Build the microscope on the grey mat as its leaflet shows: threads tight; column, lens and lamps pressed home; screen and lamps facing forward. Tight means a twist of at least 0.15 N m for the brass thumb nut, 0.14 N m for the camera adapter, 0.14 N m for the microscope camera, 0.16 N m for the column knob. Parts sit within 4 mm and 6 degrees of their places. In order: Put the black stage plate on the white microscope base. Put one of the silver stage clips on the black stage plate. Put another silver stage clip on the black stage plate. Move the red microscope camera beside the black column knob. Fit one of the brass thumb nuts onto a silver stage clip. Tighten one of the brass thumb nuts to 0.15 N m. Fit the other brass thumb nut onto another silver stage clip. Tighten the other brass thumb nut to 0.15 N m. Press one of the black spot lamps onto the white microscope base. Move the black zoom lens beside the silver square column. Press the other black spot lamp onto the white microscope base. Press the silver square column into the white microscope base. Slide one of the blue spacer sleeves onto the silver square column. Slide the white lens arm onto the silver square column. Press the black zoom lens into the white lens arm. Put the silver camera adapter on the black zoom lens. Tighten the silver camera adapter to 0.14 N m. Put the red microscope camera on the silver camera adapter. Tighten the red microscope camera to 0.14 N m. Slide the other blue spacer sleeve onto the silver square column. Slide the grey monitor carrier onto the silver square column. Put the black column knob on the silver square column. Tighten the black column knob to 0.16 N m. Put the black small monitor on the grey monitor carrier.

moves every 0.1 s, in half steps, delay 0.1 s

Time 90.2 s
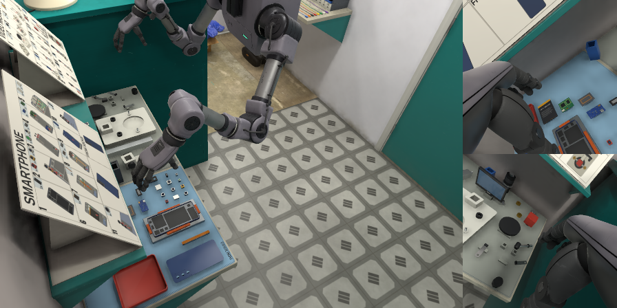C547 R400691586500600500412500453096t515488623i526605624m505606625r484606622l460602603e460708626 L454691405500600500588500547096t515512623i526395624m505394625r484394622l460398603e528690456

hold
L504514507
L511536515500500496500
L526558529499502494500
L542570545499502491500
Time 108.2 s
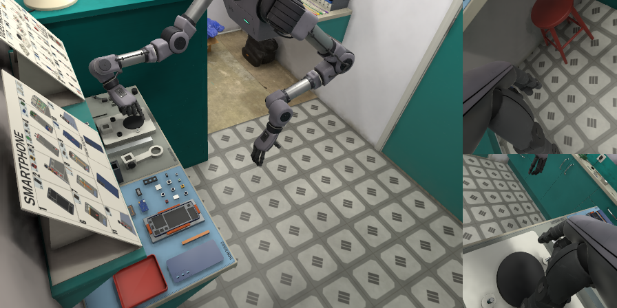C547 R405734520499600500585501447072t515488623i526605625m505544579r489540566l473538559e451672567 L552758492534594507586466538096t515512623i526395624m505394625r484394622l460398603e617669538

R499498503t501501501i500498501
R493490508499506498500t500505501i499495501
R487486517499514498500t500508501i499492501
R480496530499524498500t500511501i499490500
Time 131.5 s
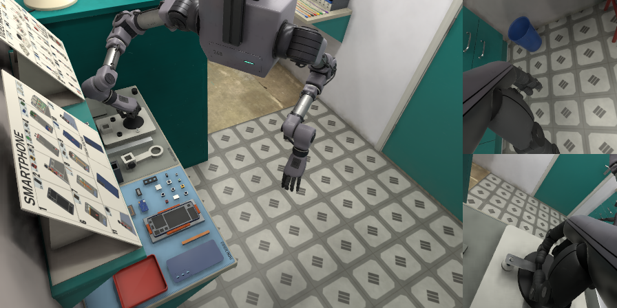C547 R403741525504600501596495528002t515533608i522556609m505545562r488543556l472540551e397660584 L579773473524594525549466580096t515512623i526395624m505394625r484394622l460398603e606684547

hold
R500500500497500499500
hold
hold
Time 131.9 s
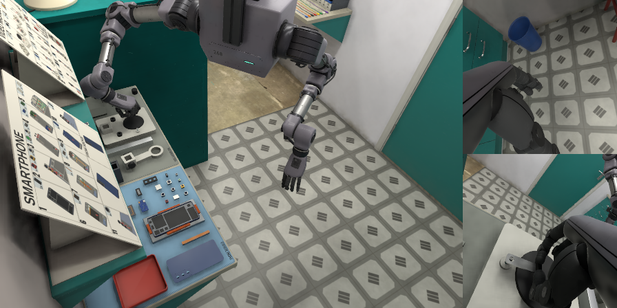C547 R403741524507600497596494527002t515533608i522556609m505545562r488543556l472540551e395656583 L580773473524594525549466580096t515512623i526395624m505394625r484394622l460398603e606684547

R501502502
R501504502
hold
hold
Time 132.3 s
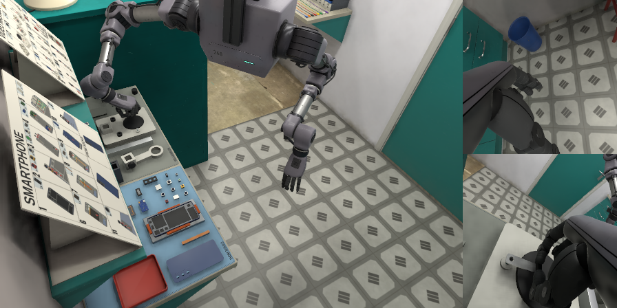C547 R403741525507600497596494527002t515533608i522556609m505545562r488543556l472540551e395657584 L580773473524594525549466580096t515512623i526395624m505394625r484394622l460398603e606684547

hold
R500496500
R500494500503498501500
R500498500510494506500
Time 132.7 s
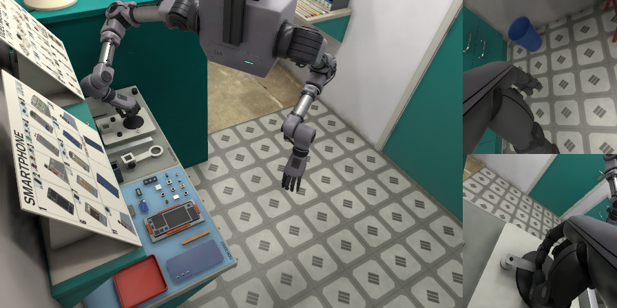C547 R403741525507600498596494528002t515533608i522556609m505545562r488543556l472540551e395656583 L580773473524594525549466580096t515512623i526395624m505394625r484394622l460398603e606684547

R500504500517492509500
R502504499513494506500
hold
hold
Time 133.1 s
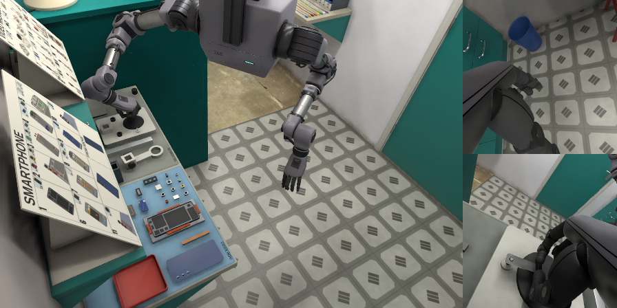C547 R403741525503600506595495532002t515533608i522556609m505545562r488543556l472540551e400668583 L580773473524594525549466580096t515512623i526395624m505394625r484394622l460398603e606684547

R498500501501500502500
hold
hold
R503504498
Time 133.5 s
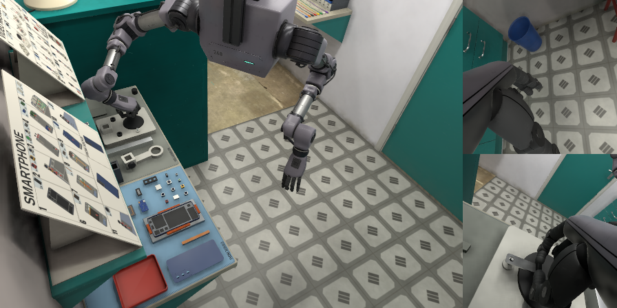C547 R403741525502600507595496532002t515533608i522556609m505545562r488543556l472540551e401669583 L580773473524594525549466580096t515512623i526395624m505394625r484394622l460398603e606684547

R506510499
R506512499
R506510499
hold
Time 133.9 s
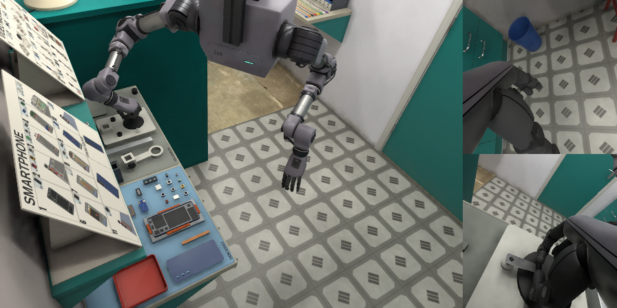C547 R404743525502600507595496532002t515533608i522556609m505545562r488543556l472540551e403673583 L580773473524594525549466580096t515512623i526395624m505394625r484394622l460398603e606684547

R503502501
R501502502
R499502503
R497502502
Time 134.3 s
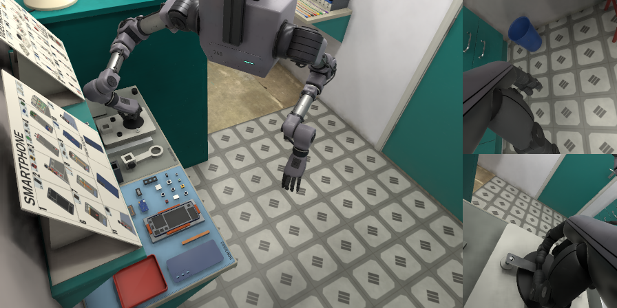C547 R405744525502600507595496532002t515533608i522556609m505545562r488543556l472540551e404673583 L580773473524594525549466580096t515512623i526395624m505394625r484394622l460398603e606684547

R497502499
R500502496
R502502496
R500502500
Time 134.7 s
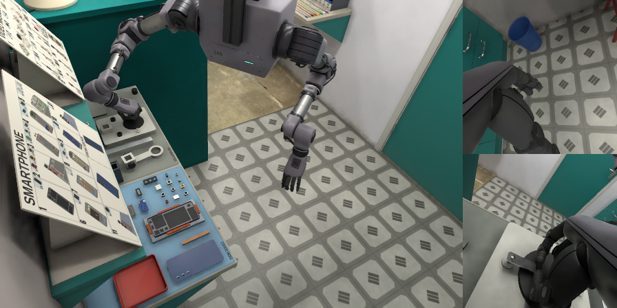C547 R404744524502600507595496532002t515533608i522556609m505545562r488543556l472540551e404675583 L580773473524594525549466580096t515512623i526395624m505394625r484394622l460398603e606684547

R499504503
R498506501
R500506500
hold
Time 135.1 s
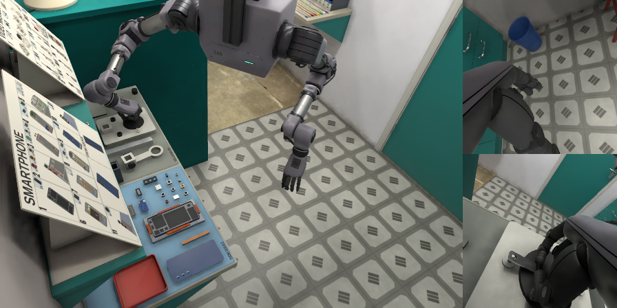C547 R404745525502600507595496531002t515534608i522556609m505545562r488543556l472540551e405676583 L580773473524594525549466580096t515512623i526395624m505394625r484394622l460398603e606684547

hold
hold
R500496500
R500492500
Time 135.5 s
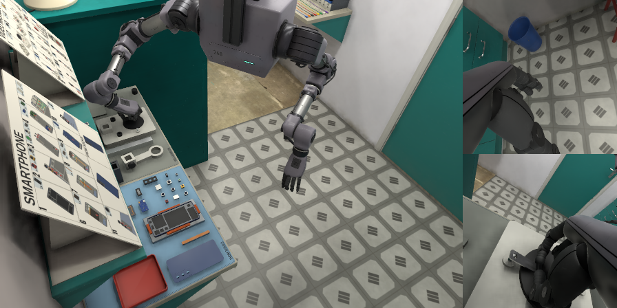C547 R404745525502600507595496532002t515534608i522556609m505545562r488543556l472540551e405676583 L580773473524594525549466580096t515512623i526395624m505394625r484394622l460398603e606684547

R500492500
R500492500
hold
hold
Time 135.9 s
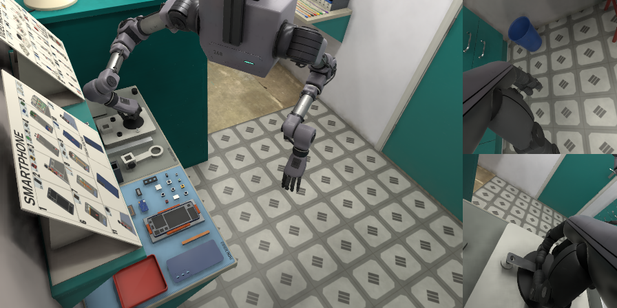C547 R404743525502600507595496532002t515534608i522556609m505545562r488543556l472540551e403673583 L579773473524594525549466580096t515512623i526395624m505394625r484394622l460398603e606684547

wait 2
R498500501
hold
R499502503
R501506502
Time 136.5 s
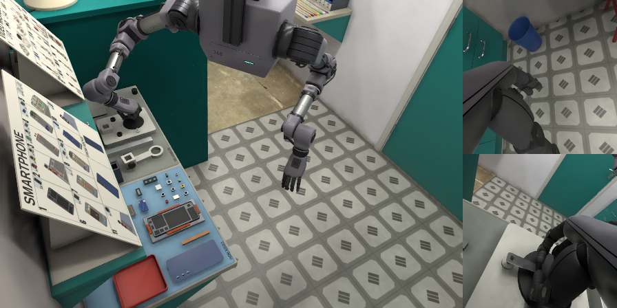C547 R404744525502600507595496532002t515534608i522556609m505545562r488543556l472540551e403673583 L579773473524594525549466580096t515512623i526395624m505394625r484394622l460398603e606684547

R500506500
hold
hold
hold
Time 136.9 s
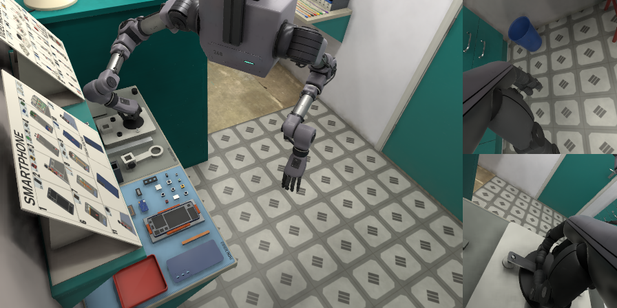C547 R404744525502600507595496532002t515534608i522556609m505545562r488543556l472540551e404674583 L579773473524594525549466580096t515512623i526395624m505394625r484394622l460398603e606684547

hold
R503498501
hold
R501498502
hold
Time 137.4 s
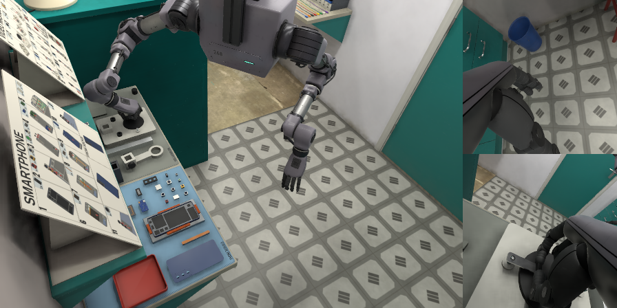C547 R404744525502600507595496532002t515534608i522556609m505545562r488543556l472540551e404673584 L580773473524594525549466580096t515512623i526395624m505394625r484394622l460398603e606684547

R500500500
hold
hold
hold
R500498500493500495500
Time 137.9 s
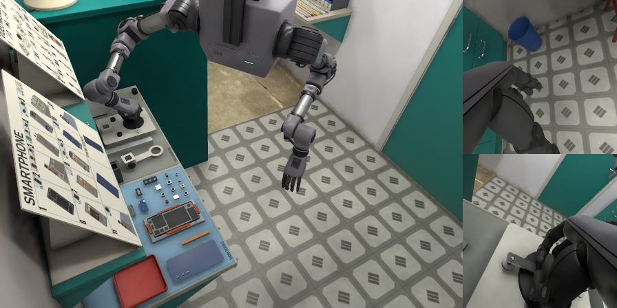C547 R404744525502600507595496532002t515534608i522556609m505545562r488543556l472540551e404673583 L580773473524594525549466580096t515512623i526395624m505394625r484394622l460398603e606684547

R501496502486500492500
R499492503485500490500
R500492500485500490500
R500496500490500494500i499492496
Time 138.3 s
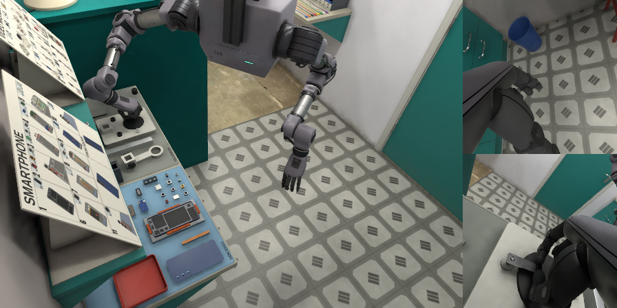C547 R405743525508600498595493532002t515534608i522556609m505545562r488543556l472540551e398661584 L579773473524594525549466580096t515512623i526395624m505394625r484394622l460398603e606684547

hold
hold
R500502500
hold
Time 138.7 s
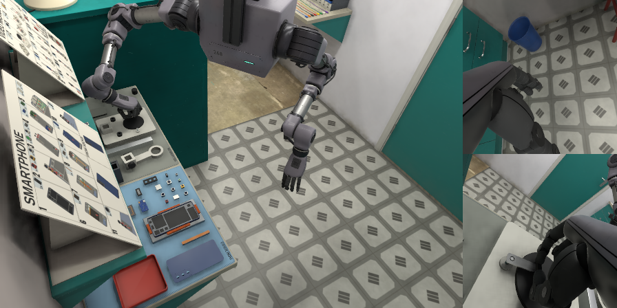C547 R405743525509599495594493532002t515534608i522556610m505545562r488543556l472540551e397659584 L580773473524594525549466580096t515512623i526395624m505394625r484394622l460398603e606684547

hold
R499500498
hold
R500502500
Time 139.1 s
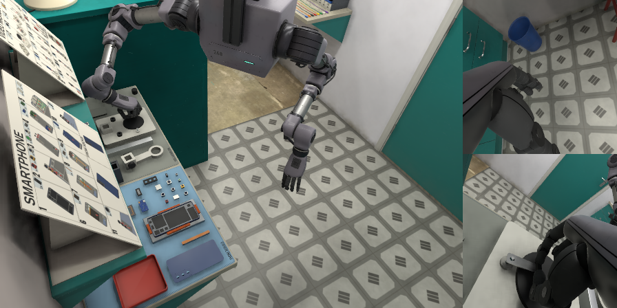C547 R405743525509599495594493532002t515534608i522556610m505545562r488543556l472540551e397660584 L580773473524594525549466580096t515512623i526395624m505394625r484394622l460398603e606684547

hold
hold
hold
R500502500499502498500
R499506498500506496500
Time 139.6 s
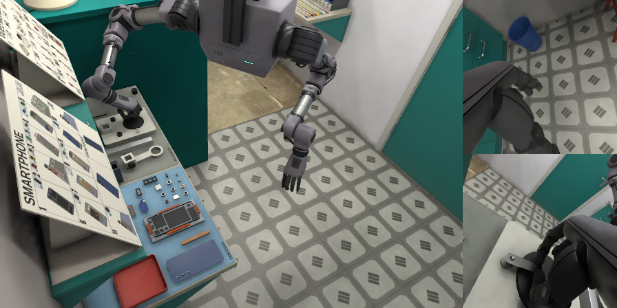C547 R405743525510599494594493532002t515534608i522556610m505545562r488543556l472540551e397660585 L580773473524594525549466580096t515512623i526395624m505394625r484394622l460398603e606684547

R497508499500508496500
R497508499499508498500
R497506499499506498500
hold
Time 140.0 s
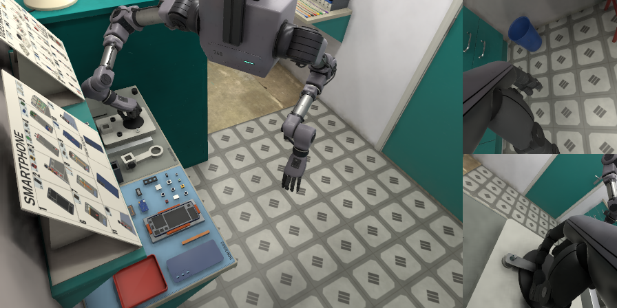C547 R404745525512599493596491527002t515534608i522556610m505545562r488543556l472540551e398662585 L580773473524594525549466580096t515512623i526395624m505394625r484394622l460398603e606684547

hold
hold
Rt502506497i499494496
R500498500t501502499i500498499
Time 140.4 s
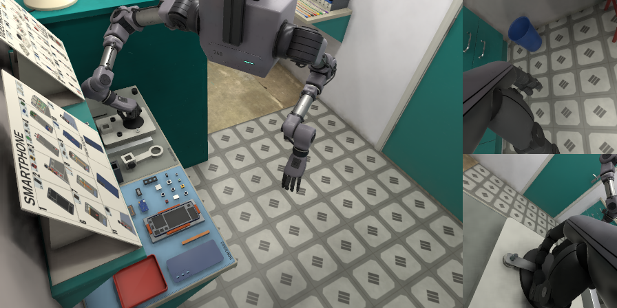C547 R404745524512599493596490526002t515534608i522556610m505545562r488543556l472540551e398662585 L580773473524594525549466580096t515512623i526395624m505394625r484394622l460398603e606684547

Rt500499500i500501500
hold
R500498500t500499500i500501500
R500494500t500499500i500501500
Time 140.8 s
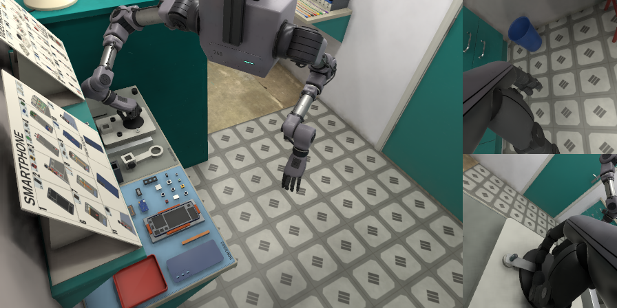C547 R404745524512599493596490526005t515532608i522557610m505545562r488543556l472540551e398661585 L580773473524594525549466580096t515512623i526395624m505394625r484394622l460398603e606684547

R500492500t500497500i500503500
R500492500t500493500i501509499m500499503r500499503l500499502
R500490500t500495500i500507500m500498507r500497506l501498505
R500488500t500498500m500499508r500497506l501498506
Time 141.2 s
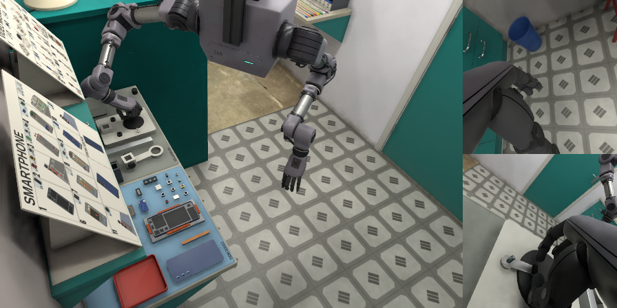C547 R404743524512599493596490526013t515526608i522564609m505544565r488542558l473539553e396657584 L580773473524594525549466580096t515512623i526395624m505394625r484394622l460398603e606684547

Rt500501500m500499507r500498506l500499505
R500496500m500500505r500500505l500499504
R502500499
Rr500500502
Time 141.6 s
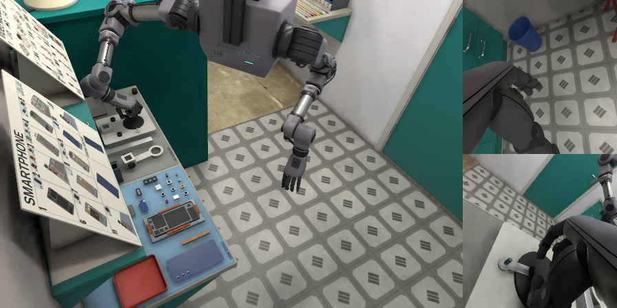C547 R404742524512599493596490526012t515527608i523565610m505543573r489540565l473537559e395655583 L580773473524594525549466580096t515512623i526395624m505394625r484394622l460398603e606684547

R500500500m500500501
hold
hold
R506500490505506504500t500501500i500498500
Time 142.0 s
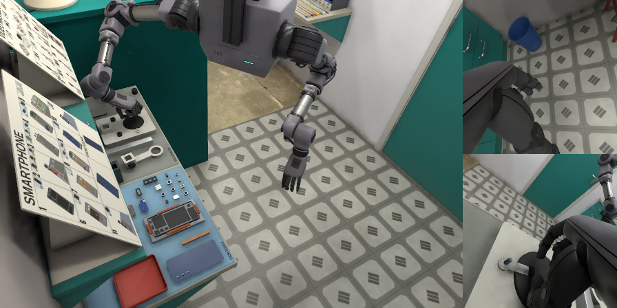C547 R404742524512599493596490526012t515527608i523565610m505543574r489540566l473537559e395655583 L579773473524594525549466580096t515512623i526395624m505394625r484394622l460398603e606684547

R513500479508512509500i500498499
R519496464511520515500t501504499i500495498m500500498r500500498l500501499
R519494457513526518500t501500500i500499500m500501500r500500501l500501500
R518492451513530518500t501502499i500498499r500501500
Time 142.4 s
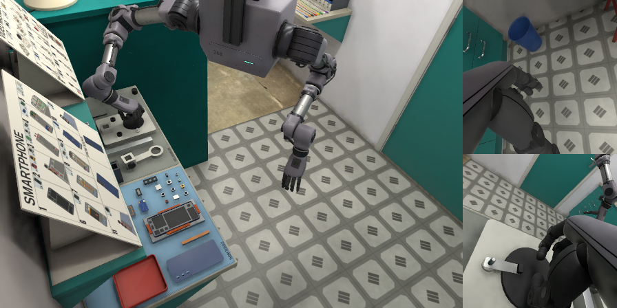C547 R407741518502600500599498512008t516530608i522561609m505543573r489540565l473538559e399664584 L579773473524594525549466580096t515512623i526395624m505394625r484394622l460398603e606684547

R518488451510532517500t500500501i500502501r500500501l500500501
R516486452507532517500m500500501
R512484452506532515500
R508486454505534513500
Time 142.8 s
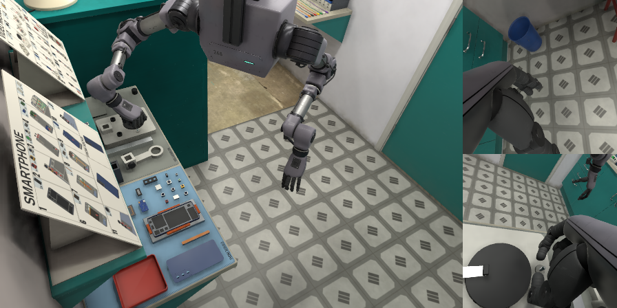C547 R410738507491599508599510488009t516530609i522563609m505544574r489540566l473538560e405677581 L579773473524594525549466580096t515512623i526395624m505394625r484394622l460398603e606684547

R506486455503536514500
R505488456503534512500
R501492458503534512500
R498496460503534512500
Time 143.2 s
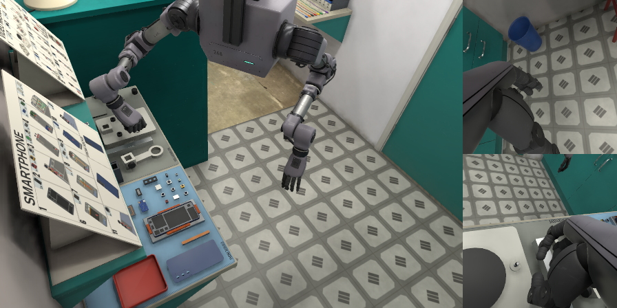C547 R411735498484598514591520463009t516530609i522563610m505544574r489540566l473538560e412689576 L579773473524594525549466580096t515512623i526395624m505394625r484394622l460398603e606684547

R496496461501534513500
R494496462497534515500
R495496464497534515500
R495494468496534514500
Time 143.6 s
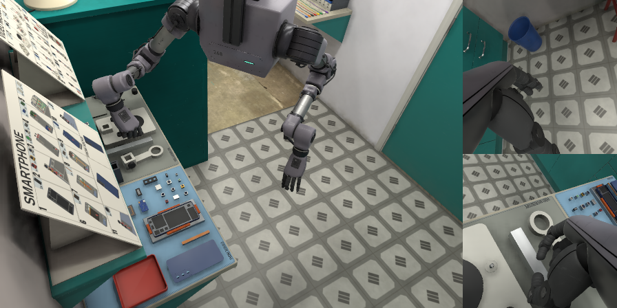C547 R409734490478596519575528440009t516530609i522563610m505544574r489540566l473538560e421700568 L579773473524594525549466580096t515512623i526395624m505394625r484394622l460398603e606684547

R498490469496534514500
R499486470495534512500
R503484473496534509500
R502484480497528506500
